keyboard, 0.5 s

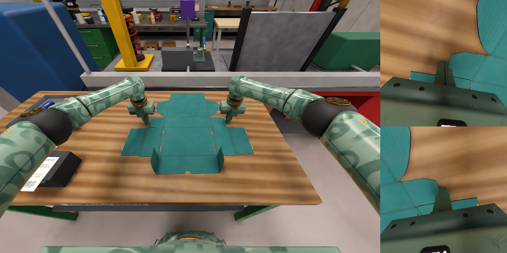R 198 485 469, 0 100 0, 100 0 1, 0. L -226 485 463, 0 100 0, 100 0 1, 0. Base. Head 0 48. Camera 497, 0 75 67, 100 0 0

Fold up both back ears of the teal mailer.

R> r15 L> d1 r16 z5
